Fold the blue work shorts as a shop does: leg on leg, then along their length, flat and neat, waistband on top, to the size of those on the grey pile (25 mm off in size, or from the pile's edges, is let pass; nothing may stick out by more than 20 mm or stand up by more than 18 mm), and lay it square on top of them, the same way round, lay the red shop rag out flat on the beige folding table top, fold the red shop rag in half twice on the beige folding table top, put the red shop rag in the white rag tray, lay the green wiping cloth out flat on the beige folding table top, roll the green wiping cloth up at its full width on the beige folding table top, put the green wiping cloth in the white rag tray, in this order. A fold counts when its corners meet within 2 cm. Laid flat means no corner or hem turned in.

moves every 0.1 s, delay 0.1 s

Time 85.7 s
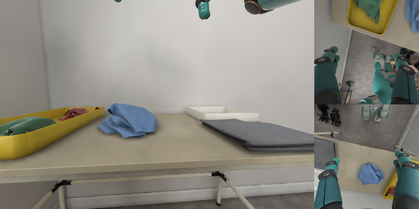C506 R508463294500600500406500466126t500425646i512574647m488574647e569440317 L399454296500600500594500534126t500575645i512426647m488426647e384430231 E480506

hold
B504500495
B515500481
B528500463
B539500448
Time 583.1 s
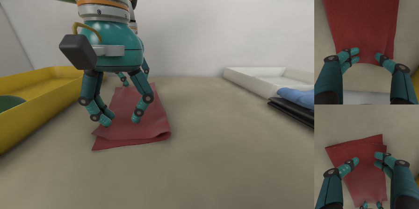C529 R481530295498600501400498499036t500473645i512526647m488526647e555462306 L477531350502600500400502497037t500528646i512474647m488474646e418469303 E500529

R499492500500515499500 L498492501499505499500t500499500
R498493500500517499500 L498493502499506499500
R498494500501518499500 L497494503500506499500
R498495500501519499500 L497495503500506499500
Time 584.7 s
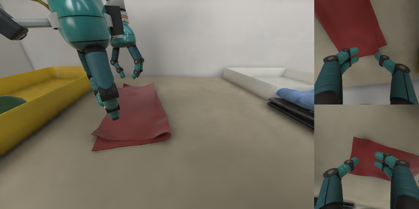C529 R477524294505600507453496588037t500472645i512527647m488526647e547456305 L472524354509600495407510534037t500528646i512474647m488474646e415467302 E500529

R497499497502518500500 L498499502500506498500
R497499498502519500500 L498499503500506498500
R496500498502518500500 L498500502500506499500
R497500498502518500500 L498500502500506499500
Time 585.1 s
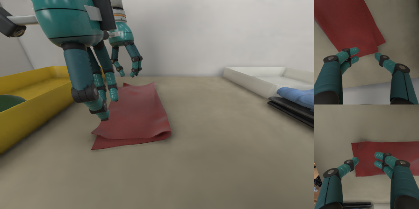C529 R475521296508599508481494598037t500472645i512527647m488526647e543452308 L470522357511599494411513543037t500528646i512474647m488474646e414466305 E500529

R497500497503518500500 L497500502500506498500
R497500497503518501500 L497500502499505498500
R497500497503518501500 L497500502499504499500
R497500498503518501500e493495498 L498500502499504499500
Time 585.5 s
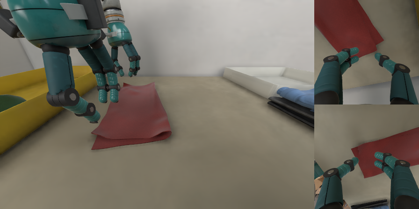C529 R473521294509599510508489599037t500472645i512527647m488526647e540452307 L469522358513599492415515550037t500528646i512474647m488474646e414466305 E500529

R497500498503519500500 L498499502499504499500e501497500
R498501497503519500500 L498499502499504499500
R498501496504518501500 L497499502499504498500
R498501496504518501500 L498500502499504498500
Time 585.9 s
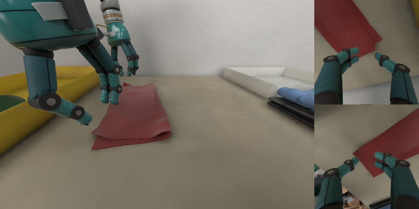C529 R472521293512599512536485592037t500472645i512527647m488526647e537450306 L468522359514599490418517555037t500528646i512474647m488474646e415465305 E500529

R498501497503518501500 L497500502500504499500
R497501497503518501500 L497500501500504499500
R497501497503517500500 L497500502499503499500
R498502497503515500500 L497500502499503499500
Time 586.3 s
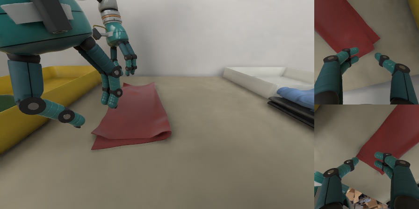C529 R471522292514598513560481578037t500472645i512527647m488526647e534450305 L467521360515598488422519560037t500528646i512474647m488474646e415466305 E500529

R499502497502512501500 L499500501499503499500
R500501498502509501500 L499501500
R500500499501505500500 L500501500500501500500
hold
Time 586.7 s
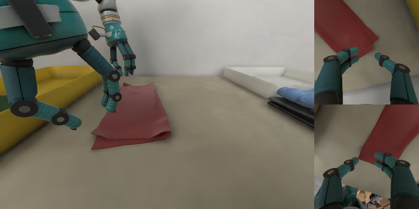C529 R471522291516598514572479566037t500472645i512527647m488526647e532451305 L466522360516598486425521562037t500528646i512474647m488474646e415466306 E500529

hold
R500503502499500502500 L501503499501500502500
R501506504497500503500 L501507497503500503500
R502510506495500505500 L502511496505500505500
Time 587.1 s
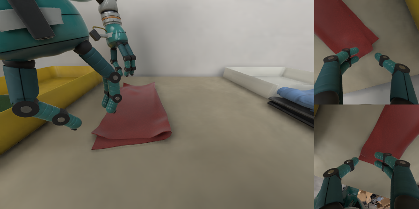C529 R471523291514598513573481565037t500472645i512527647m488526647e532451305 L467523360514598488425519563037t500528646i512474647m488474646e416466306 E500529

R501512505494499507500 L501514497506500506500
R501514504495499505500 L502516498504500505500
R500515502497500503500 L501515499502500504500
R499512501 L501512500
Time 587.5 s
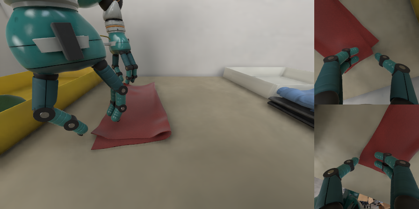C529 R471529293507600505574492567037t500472645i512527647m488526647e539457307 L467529359506600494423509564037t500528646i512474647m488474646e414468305 E500529

R500509500 L500509500
L499505500
hold
R500500500 L500500500
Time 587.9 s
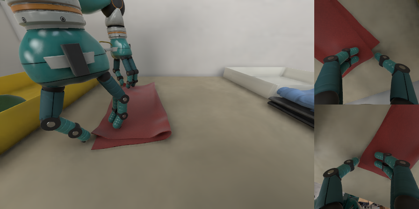C529 R471532293506600505574492567037t500472645i512527647m488526647e539459307 L467532359505600495423507564037t500528646i512474647m488474646e415470305 E500529

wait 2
Rt500505500i500495500m500495500 Lt500495500i500505500m500504500
hold
Rt500505500i500495500m500495500 Lt500495500i500505500m500504500
Rt500505500i500495500m500495500 Lt500495500i500505500m500504500
Rt500505500i500495500m500495500 Lt500495500i500505500m500504500
Rt500505500i500495500m500495500 Lt500495500i500505500m500504500
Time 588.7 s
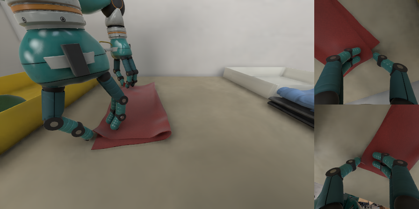C529 R471532293506600505574492567026t500478645i512521647m488521647e539459307 L467532359505600495423507564027t500522646i512479647m488478646e415470305 E500529

Rt500505500i500495500m500495500 Lt500495500i500505500m500504500
Rt500505500i500495500m500495500 Lt500495500i500505500m500504500
Rt500505500i500495500m500495500 Lt500495500i500505500m500504500
Rt500505500i500495500m500494500 Lt500495500i500505500m500504500
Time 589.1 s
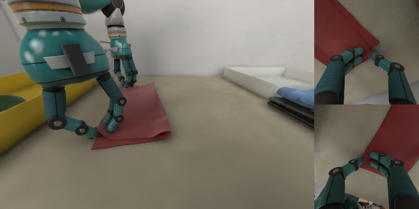C529 R471532293506600505574492567014t500484645i512516647m488515647e539459307 L467532359505600495423507564016t500516646i512485647m488482646e415470305 E500529

Rt500505500i500495500m500494500 Lt500495500i500505500m500504500
Rt500505500i500495500m500494500 Lt500495500i500505500m500504500
Rt500505500i500495500m500494500 Lt500495500i500505500m500504500
Rt500505500i500495500m500494500 Lt500495500i500506500m500505500
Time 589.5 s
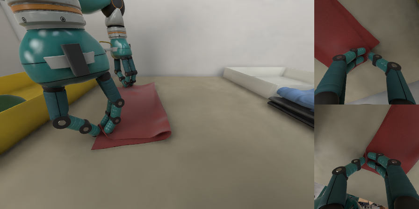C529 R471532293506600505574492567002t500490645i512510647m488509647e539459307 L467532359505600495423507564005t500510646i512490647m488487646e415470305 E500529

Rt500505500i500494500m500494500 Lt500495500i500506500m500505500
Rt500502499i500493499m500492499 Lt500495500i500506500m500505500
Ri500492499 Lt500494499i500507499m500506500
Rt500507497i500494497m500493497 Lt500498499m500507500
Rt500513495i500492496m500491495 Li500504498m500508499
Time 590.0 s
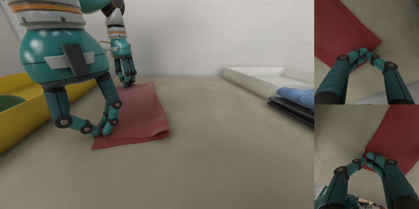C529 R471532293506600505574492567000t500489647i512507648m488506649e539459307 L467532359505600495423508564000t500507647i512494648m488490648e415470305 E500529

Rt500518492i500489494m500488493 Lm500509498
Rt500519492i500487494m500486493 Lt500492497i500507497m500505497
Rt500518492i500487494 Lt500487495i500510496m500508496
L500501500501500500500t500482492i500514494m500511494
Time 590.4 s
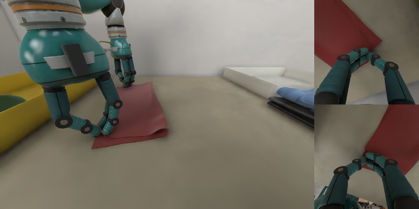C529 R471532293506600505574492567000t500490647i512507648m488506648e539459307 L467532359505600495424508564000t500508647i512495648m488494648e415470305 E500529

hold
Lt500484492
hold
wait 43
R500498500 L500499501
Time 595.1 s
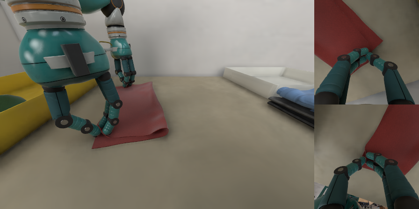C529 R471532293506600505574492567000t500490647i512507648m488507648e539459307 L467532359505600495424507564000t500506647i512496648m488494647e414470305 E500529

R500496500e501494500 L500497501
R501493500 L501494500
R502492500 L501491500
R502491501 L501491500
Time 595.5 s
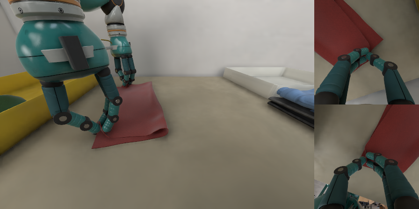C529 R471530293506600505574492567000t500490647i512507648m488507648e539458307 L467530359505600496424507564000t500506646i512497648m488494647e415469305 E500529

R501491501 L501491500
R501493500 L501492500
R501495499 L501494500
R500497500 L501497500
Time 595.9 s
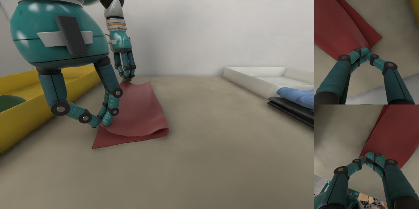C529 R472526293506600505574492567000t500490647i512507648m488507648e540456307 L468527359505600496423507564000t500506646i512497648m488494647e415467305 E500529

hold
R500500500
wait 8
L499500500
R501498499 L497498500
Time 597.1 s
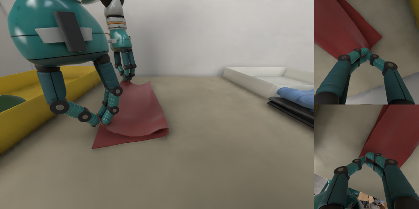C529 R472526293506600505574492567000t500490647i512507648m488507648e540455307 L468526359505600496424507564000t500506646i512497648m488494647e415467305 E500529

R503496497500499500500 L495495499500499500500e496493499
R505494496500498500500 L493492499500498500500
R506493495500498501500 L492490499500498500500
R506492495500498500500 L493490498499498500500
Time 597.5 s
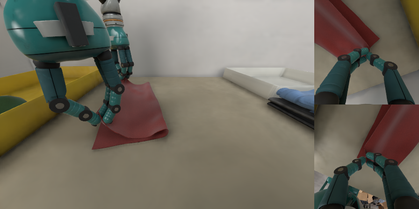C529 R474526289506600505573493568000t500490647i512507648m488507648e543456305 L466526356506600496422507562000t500506646i512497648m488494647e414467302 E500529

R506490495500498500500 L494488499500498500500
R507490496499498500500 L495487500500498500500
R508489497499498500500 L497487500500498500500
R508489498499497500500 L498488500500497500500
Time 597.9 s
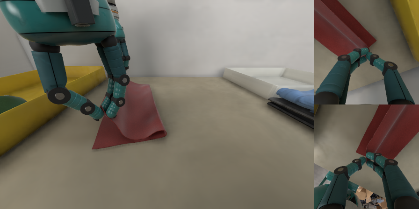C529 R477521288505600505571493570000t500490647i512507648m488507649e546454305 L464520355506600495420508560000t500506646i512496648m488494647e411464301 E500529

R507490498500497500500 L499488501500497501500
R507490498500497500500 L501488502500497501500
R507489499499497500500 L503488503500497500500
R507490499499497499500 L505489504501497500500
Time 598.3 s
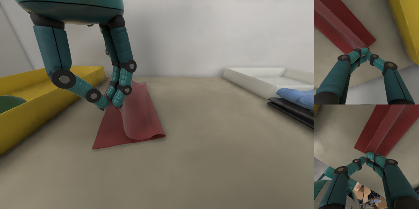C529 R480517288504600506567493573000t500490647i512507648m488507649e549451305 L464515355505600495418507556000t500506646i512496648m488494647e412462301 E500529

R506491499499497499500 L506490503501497500500
R505493500499497500500 L506492503501497500500
R503495500 L505494503
R502497499 L503497502
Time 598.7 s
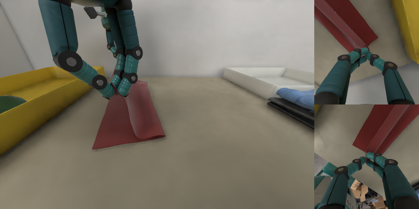C529 R483513288504600505565493576000t500490647i512507648m488507649e552449305 L467511356506600496415507553000t500506646i512496648m488494647e414460302 E500529

R501499499500499499500
hold
R500501498
R500501498499500500500
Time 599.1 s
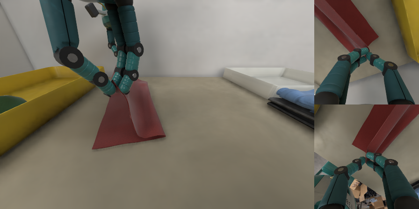C529 R483512288504600506564493577000t500490647i512507648m488507649e553448305 L467511356506600496415507553000t500506646i512496648m488494647e414460302 E500529

hold
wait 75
R504500499 L503499502
R508500500499500500500 L507497503501499501500
R512499501498500500500 L512496503
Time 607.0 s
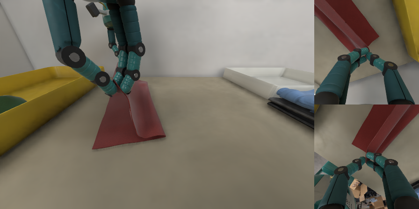C529 R484512289504600505564493577000t500490647i512507648m488507649e553448305 L468510356506600496415507553000t500506646i512496648m488494647e415460302 E500529

R514498502498500501500 L515496503501500501500
R517498503498500501500 L517496504502500502500
R518497503 L518495503
R519496502498500501500 L519495504502500502500
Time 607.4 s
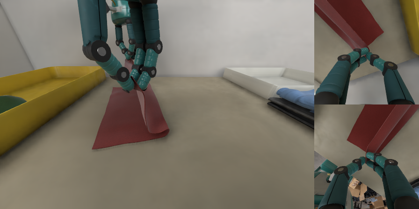C529 R490511290503600503564496577000t500490647i512507648m488507649e561448305 L475508357504600497415505552000t500506646i512496648m488494647e421459304 E500529

R519496502497500501500e524497497 L519494505502500502500
R519496503496500501500 L519494505502500503500e521491502
R519495503496500502500 L518494505503500504500
R519494503497500502500 L519493505503500503500
